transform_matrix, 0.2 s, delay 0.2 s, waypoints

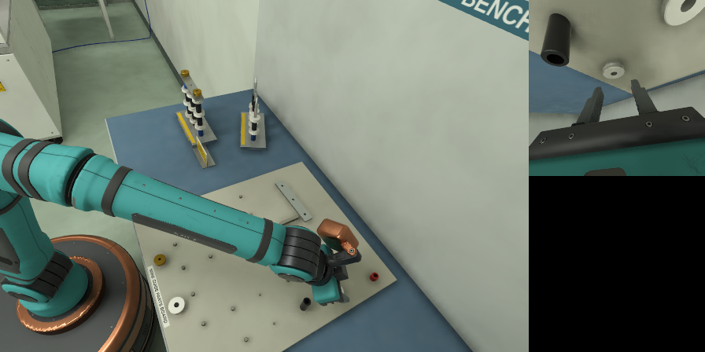R 642 -632 54, 50 -38 -78, 61 79 0, 47. Base. Camera 304 -654 701, 48 45 -75, 76 -64 10
matrix: -0.616 0.612 0.496 0.642 0.479 0.791 -0.382 -0.632 -0.626 0.002 -0.780 0.054; gripper: 0.047
base: 0.000 0.000 0.000

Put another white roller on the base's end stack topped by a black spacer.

matrix: -0.609 0.621 0.493 0.641 0.484 0.784 -0.390 -0.631 -0.628 0.001 -0.778 0.027
base: 0.000 0.000 -0.001
